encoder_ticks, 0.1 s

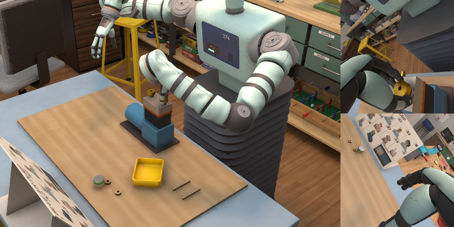R joints 66 72 -24 125 113 -109 78, 460 -210 1102, 0 0 -100, 94 34 0, 81, tips 13 -10 103, 18 89 104, 3 90 105. L joints 70 34 -38 98 151 -126 -15, 402 42 1005, 0 -1 -100, 73 68 0, 24, tips 13 -22 105, 18 -60 105, 3 -57 105. Torso joints 229. Base. Camera 1162 1010 1767, -53 -65 -55, -78 63 1
2797,2864,1776,3468,3330,804,2936,81,13,-10,103,18,89,104,3,90,105,2850,2433,1618,3167,3769,614,1879,24,13,-22,105,18,-60,105,3,-57,105,229,0,0,2048

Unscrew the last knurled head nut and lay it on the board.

2797,2864,1775,3470,3331,804,2938,81,13,-10,103,18,89,104,3,89,105,2858,2434,1609,3162,3783,609,1868,8,14,-30,102,18,-54,104,3,-56,104,229,0,0,2048
